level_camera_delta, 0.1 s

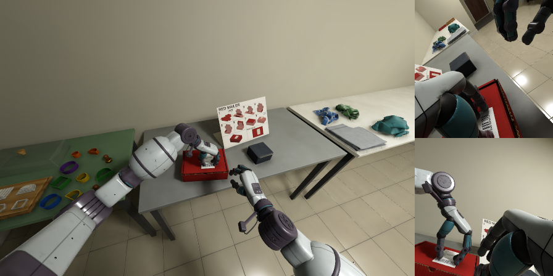R 120 561 348, -34 70 63, 5 -66 75, 16, tips 21 40 153, 30 75 155, 6 76 155. L 6 633 488, -5 100 0, -97 -5 -24, 35, tips 21 -33 153, 31 -91 156, 6 -85 155. Base. Head 0 42. Camera 1519, 0 67 74, 100 0 0

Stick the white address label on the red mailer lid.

R500500501500500500501t500500500i500499500m500500500 L484506499499500502494t500500500i499510498m500501499 B500500500
